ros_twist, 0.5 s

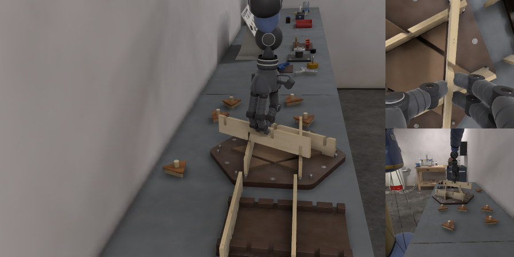R 688 -30 136, 5 5 -100, 66 75 7, 3, tips 0 -13 176, 15 12 177, -15 12 178. Camera 831 1173 669, 6 -91 -40, -100 -3 -7

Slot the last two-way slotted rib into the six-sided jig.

twist: {linear: {x: -0.001, y: 0.000, z: -0.045}, angular: {x: 0.00, y: -0.01, z: 0.00}}
gripper: {position: 0.000}
thumb: {thumb_x: 0.000, thumb_y: 0.000, thumb_z: 0.000}
index: {index_x: 0.000, index_y: 0.000, index_z: 0.000}
middle: {middle_x: 0.000, middle_y: 0.000, middle_z: 0.000}
